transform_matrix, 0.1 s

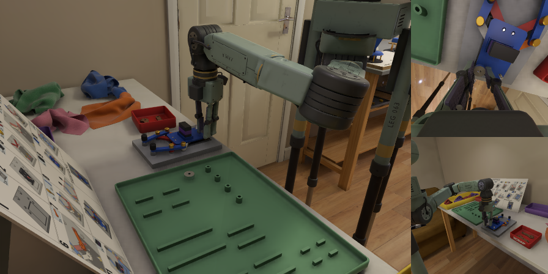R 498 -256 52, -1 -1 -100, -2 -100 1, 22. Camera 1118 265 436, -68 -57 -45, -64 76 1
matrix: 1.000 -0.020 -0.012 0.498 -0.020 -1.000 -0.005 -0.256 -0.012 0.005 -1.000 0.052; gripper: 0.022

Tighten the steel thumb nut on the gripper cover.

matrix: 0.999 -0.036 -0.012 0.497 -0.036 -0.999 -0.012 -0.256 -0.012 0.012 -1.000 0.052; gripper: 0.013
